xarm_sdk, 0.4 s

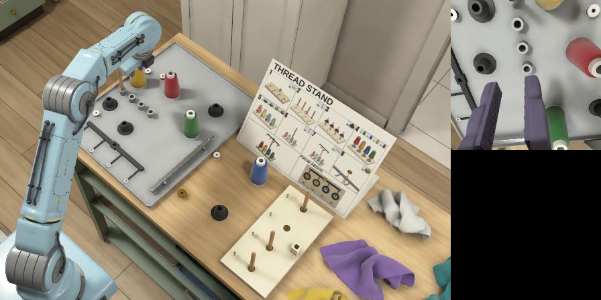R 658 265 193, 0 23 -97, 100 -1 0, 24. Base. Camera -21 -639 1464, 42 34 -84, 66 -75 2
arm.set_servo_cartesian([658.5, 264.5, 192.6, -179.9, -13.5, 89.6])
arm.set_gripper_position(281)
base.move(0.0, 0.0, 0.0)

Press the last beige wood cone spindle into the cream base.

arm.set_servo_cartesian([654.3, 343.2, 189.9, -179.9, -14.0, 102.4])
base.move(0.0, 0.1, 0.0)
